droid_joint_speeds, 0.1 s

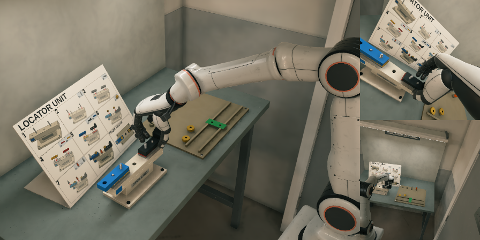R joints -5 7 111 -7 26 -11, 660 66 111, 3 -4 -100, 99 14 3, 46, tips 21 33 176, 33 100 178, 9 100 178, -14 58 88, -31 56 79. Torso joints 455. Camera -33 748 882, 52 -62 -58, -76 -65 0

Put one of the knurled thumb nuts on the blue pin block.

[0.00, -0.11, -0.15, -0.08, 0.31, -0.08, 0.66, 0.000, 0.000, 0.000, 0.000, 0.000, 0.000, 0.000, 0.000, 0.000, 0.000, 0.000, 0.011, 0.000, 0.000, 0.000, 0.000]
